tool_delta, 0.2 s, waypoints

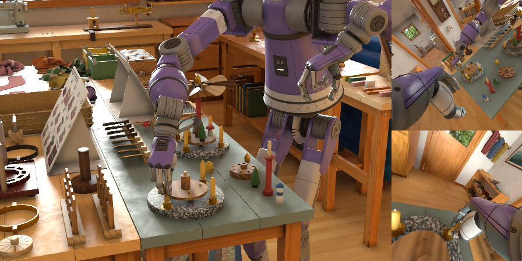R -87 624 1350, 0 100 -4, -20 -4 -98, 5, tips 14 36 124, 24 57 126, 6 56 125, -10 43 56. L 311 373 1360, 0 100 0, 100 0 5, 44, tips 15 -17 124, 23 -76 125, 6 -76 126, -10 -40 66. Base. Camera 701, -1 32 95, 100 2 0

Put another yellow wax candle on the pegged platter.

R499500501500500500502t500500500i500501500m500501500r500500500 L500500500500500500501t500500500i500500500r500500499
